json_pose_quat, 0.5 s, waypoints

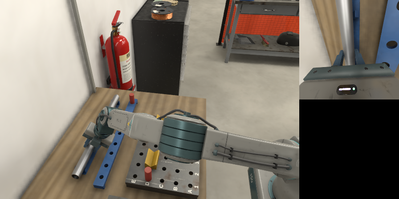R 797 -92 882, 53 3 -85, -85 -4 -53, 34. Base. Camera 407 406 1597, 19 -75 -63, -97 -23 -2
{"arm": {"position": [0.797, -0.092, 0.882], "rotation": [0.203, -0.694, 0.664, -0.188], "gripper": 0.034}, "base": [0.000, 0.000, 0.000]}

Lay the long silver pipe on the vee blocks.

{"arm": {"position": [0.736, -0.109, 0.929], "rotation": [0.202, -0.693, 0.666, -0.191], "gripper": 0.000}}
